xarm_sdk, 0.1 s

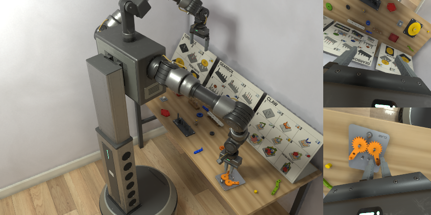R 231 -561 41, 0 0 -100, -16 99 0, 20. L 538 -13 460, 0 0 -100, 0 100 0, 110. Base. Camera -776 -1215 1449, 49 59 -64, 75 -66 -2
right.set_servo_cartesian([230.8, -561.5, 40.8, 179.8, 0.0, -170.7])
right.set_gripper_position(152)
left.set_servo_cartesian([537.7, -12.8, 460.1, 180.0, 0.0, -180.0])
left.set_gripper_position(850)
base.move(0.0, 0.0, 0.0)

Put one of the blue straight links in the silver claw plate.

right.set_servo_cartesian([238.6, -550.4, 72.8, 179.8, 0.0, -164.6])
right.set_gripper_position(183)
left.set_servo_cartesian([537.5, -12.7, 460.2, 180.0, 0.0, -180.0])
